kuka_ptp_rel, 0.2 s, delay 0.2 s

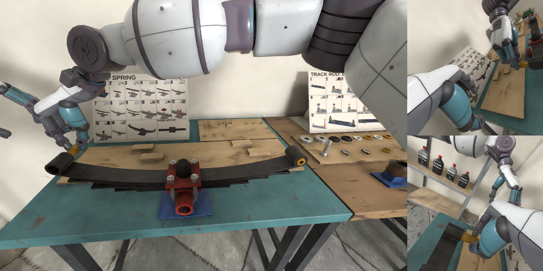R joints 151 8 -102 92 121 -42 -6, 636 309 158, -4 6 -100, 12 99 6, 4, tips 20 40 153, 24 73 155, 9 56 79. L joints -23 97 73 94 128 -62 -43, 711 493 185, 17 -20 -97, -63 73 -26, 57, tips 21 -19 153, 30 -97 155, 6 -96 155. Torso joints 269. Base. Head -4 31. Camera 271 -6 391, 85 -6 -52, -7 -100 0

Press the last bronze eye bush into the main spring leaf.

R: PTP_REL {A1 0.06, A2 -0.06, A3 0.03, A4 0.10, A5 -0.09, A6 0.04, A7 0.22}
R: GRIP(0.0)
L: GRIP(56.7)
